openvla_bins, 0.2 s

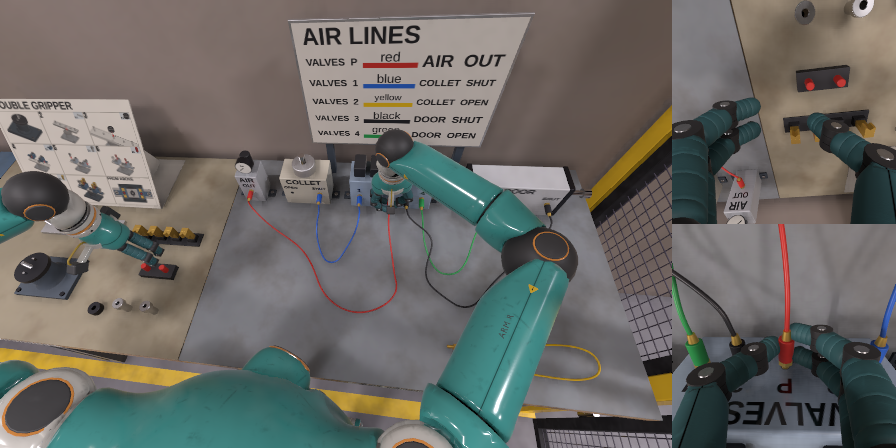R 139 -51 816, 12 39 91, -99 0 13, 6, tips 0 -11 145, 12 11 146, -12 13 146. L -408 62 672, 11 44 89, -96 -20 21, 40, tips 0 29 145, 12 -28 147, -12 -28 146. Base. Camera 732, -8 -53 -85

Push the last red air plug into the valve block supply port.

128 127 129 128 128 128 0 128 128 128 128 128 128 128 128 128 128 128 128 128 128 128 80 128 128 128 128 128 128 128 128 128 128 128 128
